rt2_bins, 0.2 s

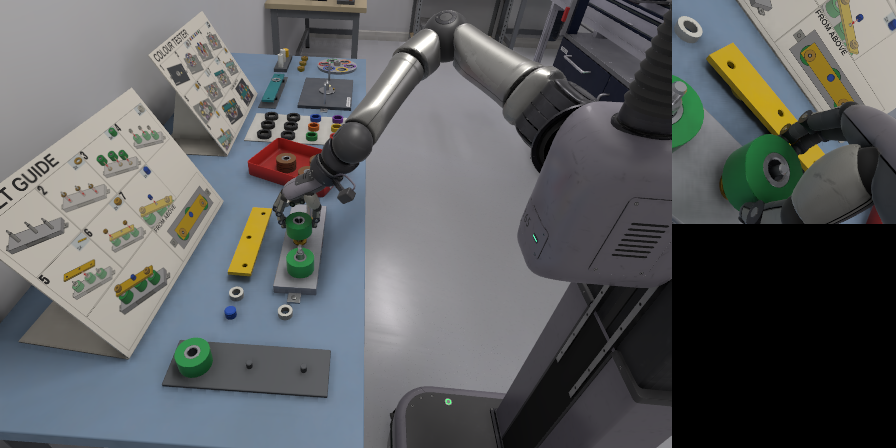R 486 -159 869, 0 0 -100, 100 0 0, 44, tips 12 10 104, 20 68 106, 6 66 105, -8 36 47. Base. Camera 374 466 1396, 5 -77 -64, -100 -9 3

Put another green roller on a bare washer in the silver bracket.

0 128 128 119 128 128 128 163 128 128 128 128 128 128 128 128 128 128 128 128 128 128 128
